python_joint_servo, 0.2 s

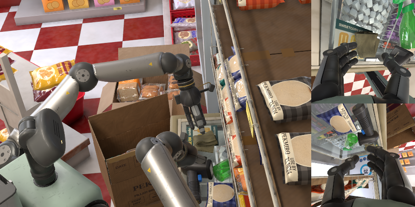R joints -11 115 66 141 -73 27 60, 417 -221 1007, 57 23 -79, -38 92 0, 19, tips 0 -19 145, 23 17 147, 0 18 147, -23 17 147. L joints 122 -1 -131 53 -45 67 -139, 653 -41 885, -11 -39 -91, -54 -74 39, 62, tips 0 56 145, 23 -23 146, 0 -23 147, -23 -20 147. Torso joints 477. Camera -379 -1018 2109, 52 60 -61, 69 -71 -11
right.servo_j([-0.185, 2.002, 1.155, 2.454, -1.270, 0.464, 1.050])
right.gripper.move(0.019)
right.move_thumb(0.000, -0.019, 0.145)
right.move_index(0.023, 0.017, 0.147)
right.move_middle(0.000, 0.018, 0.147)
right.move_ring(-0.023, 0.017, 0.147)
left.servo_j([2.121, -0.018, -2.289, 0.918, -0.789, 1.169, -2.428])
left.gripper.move(0.062)
left.move_thumb(0.000, 0.056, 0.145)
left.move_index(0.023, -0.023, 0.146)
left.move_middle(0.000, -0.023, 0.147)
left.move_ring(-0.023, -0.020, 0.147)
torso.move(0.477)

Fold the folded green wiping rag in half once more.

right.servo_j([-0.186, 2.004, 1.154, 2.453, -1.269, 0.463, 1.051])
right.move_thumb(0.000, -0.020, 0.145)
left.servo_j([2.160, -0.041, -2.305, 0.956, -0.798, 1.122, -2.435])
left.gripper.move(0.061)
left.move_thumb(0.000, 0.057, 0.145)
left.move_index(0.023, -0.022, 0.147)
left.move_ring(-0.023, -0.019, 0.147)
